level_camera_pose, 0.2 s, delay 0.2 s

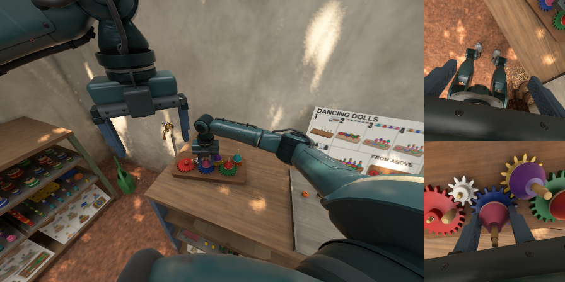R -26 484 449, 0 100 0, 100 0 -3, 42. L -112 173 217, 0 100 0, 92 0 39, 110. Base. Camera 550, 0 62 78, 100 0 0
R493621362500600500600500497042 L472543304500600500592500539110 B500500500

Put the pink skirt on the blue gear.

R493622362500600500600500497035
